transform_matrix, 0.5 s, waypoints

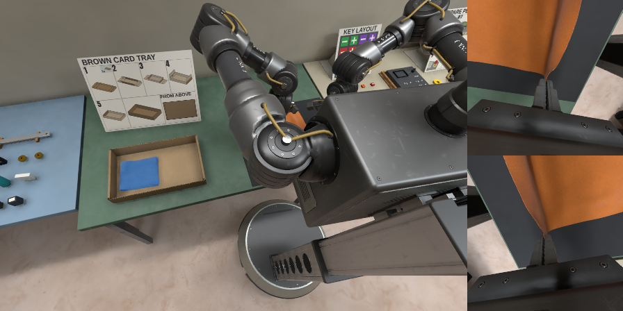R 356 -89 875, -6 -1 -100, 99 8 -6, 2. L 333 140 876, -6 -1 -100, -99 -8 6, 2. Base. Camera -106 390 1606, 47 -12 -88, -17 -98 4
right matrix: -0.083 0.994 -0.064 0.356 0.997 0.083 -0.006 -0.089 0.000 -0.064 -0.998 0.875; gripper: 0.002
left matrix: 0.081 -0.995 -0.061 0.333 -0.997 -0.081 -0.006 0.140 0.001 0.061 -0.998 0.876; gripper: 0.002
base: 0.000 0.000 0.000

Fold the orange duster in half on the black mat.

right matrix: -0.083 0.984 -0.160 0.445 0.997 0.082 -0.012 -0.080 0.002 -0.160 -0.987 0.878; gripper: 0.005
left matrix: 0.080 -0.984 -0.159 0.425 -0.997 -0.079 -0.015 0.147 0.002 0.160 -0.987 0.879
